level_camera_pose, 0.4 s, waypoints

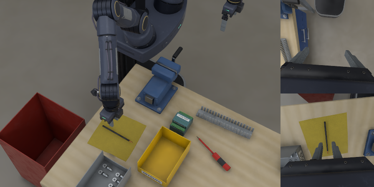R -122 1461 853, 0 100 1, 53 -1 85, 26. L 392 1283 1272, 0 100 0, 53 0 85, 110. Camera 2411, 0 83 56, 100 1 0
R470865463500600501553499585026 L598821568500600500553500585110

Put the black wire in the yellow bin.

R469866463500600500553500585026
